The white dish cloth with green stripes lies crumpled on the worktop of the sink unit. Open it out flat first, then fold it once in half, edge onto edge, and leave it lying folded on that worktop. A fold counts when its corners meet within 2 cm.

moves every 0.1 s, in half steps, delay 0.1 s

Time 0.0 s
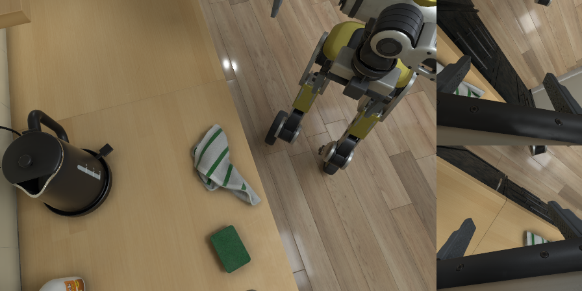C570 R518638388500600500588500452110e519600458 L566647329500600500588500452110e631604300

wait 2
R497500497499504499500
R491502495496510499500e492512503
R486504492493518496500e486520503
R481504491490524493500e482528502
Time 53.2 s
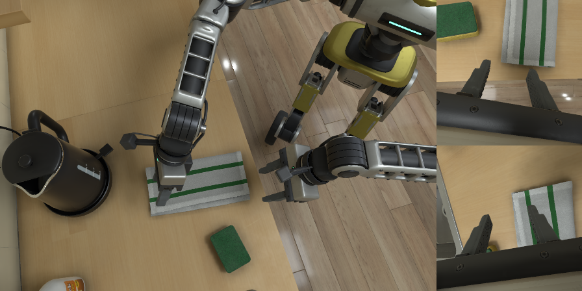C570 R467667287468586461477532592055e500617380 L530670290445584495492501600055e634633290

R529448548 L579450529
R523460537 L560462523
R514474524 L539476514
R506490511 L517488508
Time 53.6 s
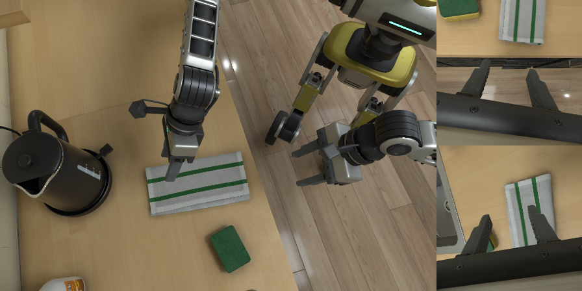C570 R472657296468586461477532592055e498612390 L545660296445584495492501600055e645629287

L506496503
R500500500
hold
hold
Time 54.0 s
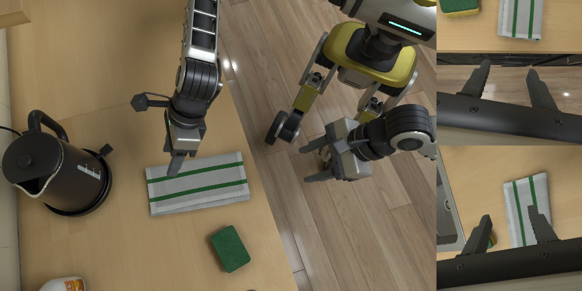C570 R473657297468586461477532592055e497612390 L546659296446584495492501600055e646628287

hold
hold
hold
hold
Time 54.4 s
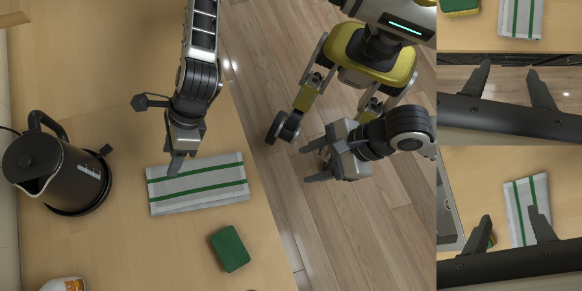C570 R473657297468587461477532592055e497612390 L546659296446584495492500600055e646629287

hold
hold
hold
hold
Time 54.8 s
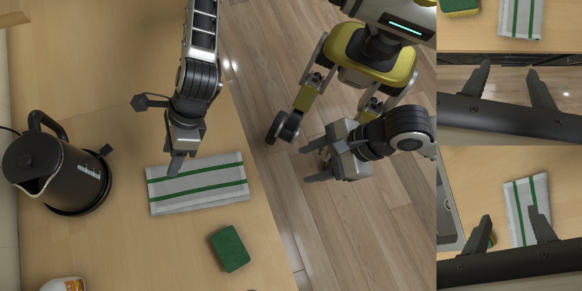C570 R473657297468587461477532592055e497612390 L546659296446584495492500600055e646629287

done
